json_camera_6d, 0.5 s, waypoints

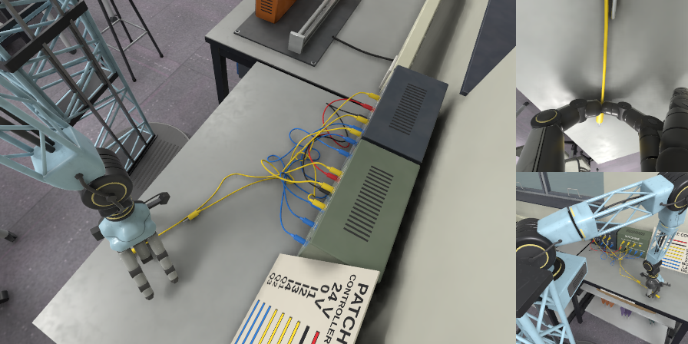R -295 189 686, -8 64 76, 61 64 -47, 0, tips 0 -12 159, 30 119 162, 0 8 161, -30 120 161. Camera 712, 3 -46 -89
{"arm": {"position": [-0.295, 0.189, 0.686], "rotation": [0.791, -0.425, 0.440, 0.606, 0.639, -0.473], "gripper": 0.000, "thumb": [0.000, -0.012, 0.159], "index": [0.030, 0.119, 0.162], "middle": [0.000, 0.008, 0.161], "ring": [-0.030, 0.120, 0.161]}}

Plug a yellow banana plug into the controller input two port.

{"arm": {"position": [-0.294, 0.180, 0.668], "rotation": [0.791, -0.425, 0.440, 0.606, 0.639, -0.474], "gripper": 0.001, "thumb": [0.000, -0.005, 0.154], "index": [0.030, 0.102, 0.173], "middle": [0.000, -0.005, 0.153], "ring": [-0.030, 0.105, 0.171]}}
